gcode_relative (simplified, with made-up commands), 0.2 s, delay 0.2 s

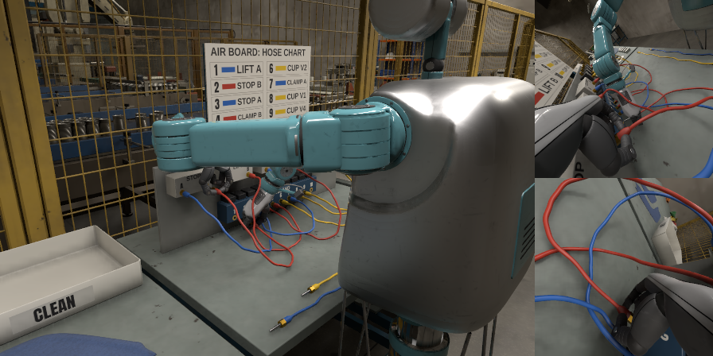R 547 -1 27, 33 -22 -92, 12 97 -19, 2, tips 18 35 105, 18 58 107, 6 45 63. L 541 143 174, 2 0 -100, 0 100 0, 1, tips 18 -36 106, 18 -59 107, 6 -44 63. Base. Camera -265 741 541, 68 -67 -30, -70 -71 0

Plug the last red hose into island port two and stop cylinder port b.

T1 G91 G1 X3.3 Y0.4 Z1.2 A0.0 B0.0 C0.0 S0.3
T2 G91 G1 X3.0 Y-0.4 Z0.3 A0.0 B0.0 C0.0 S0.1
